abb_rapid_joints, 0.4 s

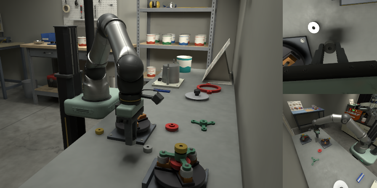R joints 47 46 -8 67 6 67 -55, 447 -506 908, 1 -1 -100, 0 -100 1, 27. Torso joints 449. Base. Camera 697 -1136 1271, -31 90 -30, 94 33 0
MoveAbsJ [46.7,46.4,-8.2,66.5,6.4,66.9,-55.1], vmax, fine, tool0;
g_MoveTo 27.4;
Set_torso [449.1];
Set_base [0.0,0.0,0.0];

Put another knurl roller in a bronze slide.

MoveAbsJ [42.1,31.9,-8.7,82.2,4.9,66.0,-51.8], vmax, fine, tool0;
g_MoveTo 0.0;
Set_base [0.0,-0.1,0.0];
